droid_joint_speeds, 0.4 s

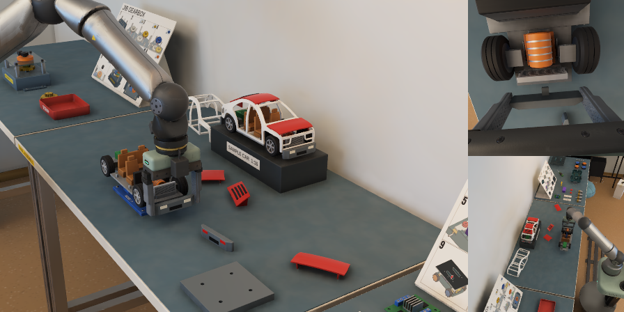R joints 14 51 -46 89 42 58 -162, 459 -400 53, 0 -1 -100, 100 0 0, 97. Torso joints 524. Base. Camera -82 -1468 671, 50 77 -39, 84 -54 0

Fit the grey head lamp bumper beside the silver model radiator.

[-0.08, -0.05, 0.00, 0.10, -0.03, -0.03, 0.04, 0.21, 0.000, 0.000, 0.000, 0.000]
